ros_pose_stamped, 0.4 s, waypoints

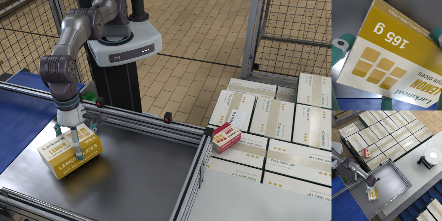R 521 -252 866, 5 -3 -100, 35 -94 4, 91, tips 0 -45 124, 50 29 124, -47 27 124. Camera 1161 -248 1480, -70 28 -66, 41 91 -4
pose: {position: {x: 0.5210, y: -0.2517, z: 0.8659}, orientation: {x: 0.984, y: 0.178, z: 0.020, w: 0.017}}
gripper: {position: 0.0914}
thumb: {thumb_x: 0.0000, thumb_y: -0.0452, thumb_z: 0.1240}
index: {index_x: 0.0501, index_y: 0.0289, index_z: 0.1238}
middle: {middle_x: -0.0470, middle_y: 0.0271, middle_z: 0.1239}

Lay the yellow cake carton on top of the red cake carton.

pose: {position: {x: 0.5012, y: -0.2253, z: 0.9556}, orientation: {x: 0.977, y: 0.209, z: 0.021, w: 0.016}}
gripper: {position: 0.0765}
thumb: {thumb_x: 0.0000, thumb_y: -0.0367, thumb_z: 0.1234}
index: {index_x: 0.0282, index_y: 0.0170, index_z: 0.1248}
middle: {middle_x: -0.0260, middle_y: 0.0161, middle_z: 0.1239}
